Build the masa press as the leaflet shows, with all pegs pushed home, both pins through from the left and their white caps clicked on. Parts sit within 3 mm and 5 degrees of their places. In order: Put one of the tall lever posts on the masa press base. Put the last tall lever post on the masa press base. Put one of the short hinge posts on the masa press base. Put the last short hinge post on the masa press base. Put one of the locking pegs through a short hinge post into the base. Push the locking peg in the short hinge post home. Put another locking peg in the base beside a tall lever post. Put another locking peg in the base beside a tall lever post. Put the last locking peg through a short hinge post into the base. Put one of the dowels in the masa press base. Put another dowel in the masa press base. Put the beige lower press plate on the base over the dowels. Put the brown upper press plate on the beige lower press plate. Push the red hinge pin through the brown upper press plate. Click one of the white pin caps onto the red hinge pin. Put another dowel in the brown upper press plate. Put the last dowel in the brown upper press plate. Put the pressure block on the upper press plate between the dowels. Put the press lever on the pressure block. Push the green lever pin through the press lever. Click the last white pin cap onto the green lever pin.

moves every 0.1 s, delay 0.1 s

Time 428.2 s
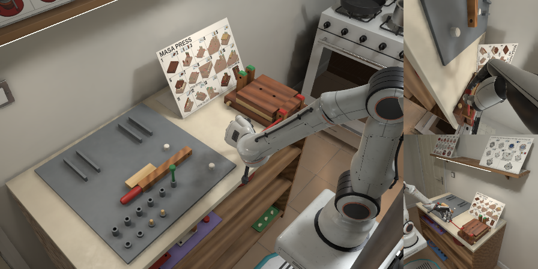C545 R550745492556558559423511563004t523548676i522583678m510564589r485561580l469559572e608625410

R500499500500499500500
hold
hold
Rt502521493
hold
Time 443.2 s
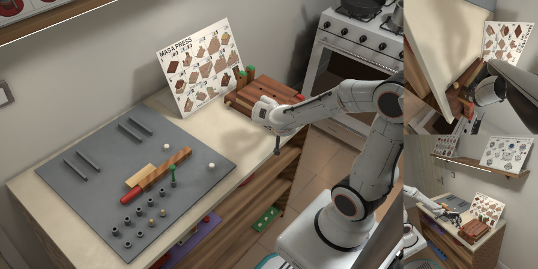C545 R577745521557557559421519558000t521558676i524572678m509564589r486561579l469559572e613625409

R490498490t502507496i501497498m500498507r500497504l501499502
R481498480500501501500t501485501i499515500m499501510r500499507l501498506
R474497473500502501500t501480501i498520501m499499513r500498508l501498506
R468496471501504501500t500480502i498520501m500499508
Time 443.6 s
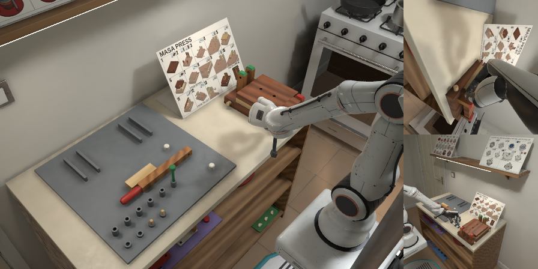C545 R571744515557558558421518559000t522552676i523579678m509564598r486559585l469558577e614625408

R463495471501505501500i498512500m500498506r500500503l500499502
R460495471500506501500r500500503l500500502
R459496470500507501500m500500501r500500503l500500502
R460496470500504502500i500501500r500500503l500500502
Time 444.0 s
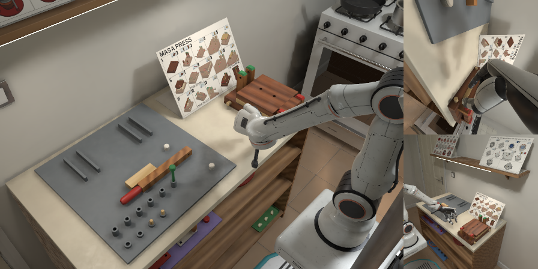C545 R555742502560558555426515565020t521537677i521595678m509562606r486558590l469557581e607625411

R461496470500500504500r500499502l500500502
R463497470501494505500r500499502
R465500469501490505500l501499502
R466500468501487506500
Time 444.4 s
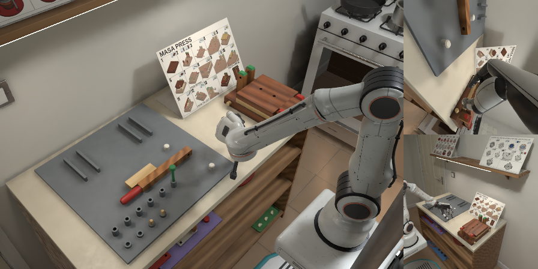C545 R538741489554560559422509562021t521536677i522596678m509562605r486557593l469557583e604626411

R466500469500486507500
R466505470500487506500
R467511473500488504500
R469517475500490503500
